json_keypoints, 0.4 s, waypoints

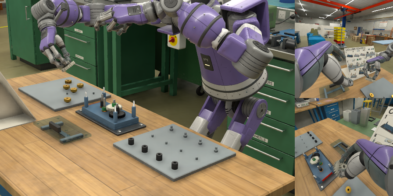R 575 -177 181, -40 43 -81, 83 54 -12, 18, tips 15 30 124, 23 61 125, 6 65 125, -10 43 55. L 531 35 330, 15 -71 -68, -93 13 -34, 67, tips 15 -6 125, 24 -88 126, 6 -88 125, -10 -41 66. Base. Camera 1408 1311 662, -59 -73 -34, -78 63 1
{"right": {"points": [623.1, -228.5, 278.8, 559.1, -187.8, 183.8, 591.0, -166.9, 179.0], "thumb": [15.4, 29.6, 124.1], "index": [23.4, 61.1, 124.5], "middle": [5.6, 65.0, 125.0], "ring": [-10.2, 42.9, 55.5]}, "left": {"points": [513.0, 120.3, 412.5, 491.2, 40.5, 315.5, 571.7, 29.1, 345.3], "thumb": [15.1, -6.2, 124.7], "index": [23.6, -87.8, 125.7], "middle": [6.3, -87.7, 125.1], "ring": [-9.7, -40.7, 66.1]}, "base": [0.0, 0.0, 0.000]}

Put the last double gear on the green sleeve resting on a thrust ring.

{"right": {"points": [634.3, -216.8, 260.7, 558.0, -142.5, 204.2, 577.5, -130.7, 198.3], "thumb": [15.0, 37.1, 122.0], "index": [22.6, 59.1, 124.3], "middle": [5.6, 59.0, 122.8], "ring": [-10.1, 43.0, 55.4]}, "left": {"points": [513.1, 120.4, 412.5, 491.0, 40.6, 315.4, 571.8, 29.1, 345.4], "thumb": [15.3, -5.8, 124.7], "index": [23.6, -88.2, 125.6], "middle": [6.3, -87.9, 125.1], "ring": [-9.7, -40.7, 66.2]}, "base": [-0.1, 0.0, 0.000]}
